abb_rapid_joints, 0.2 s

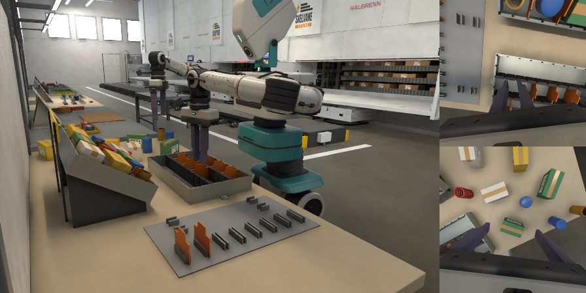R joints 118 68 -99 104 -76 105 -114, 413 -367 1037, 0 0 -100, -50 -87 0, 128. L joints 99 40 -87 113 100 -95 -83, 403 144 965, 0 -1 -100, 41 -91 1, 24. Torso joints 330. Base. Camera 747 1058 1259, -40 -88 -25, -91 41 1
T_ROB_R: MoveAbsJ [118.5,68.3,-98.8,103.5,-75.6,104.8,-114.1], vmax, fine, tool0;
T_ROB_R: g_MoveTo 128.0;
T_ROB_L: MoveAbsJ [98.9,40.2,-87.3,112.6,99.7,-94.6,-82.5], vmax, fine, tool0;
T_ROB_L: g_MoveTo 24.0;
Set_torso [329.8];
Set_base [0.0,0.0,0.0];

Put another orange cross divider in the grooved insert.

T_ROB_L: MoveAbsJ [98.7,45.2,-87.5,110.8,99.1,-95.9,-79.8], vmax, fine, tool0;
Set_base [-0.1,0.0,0.0];
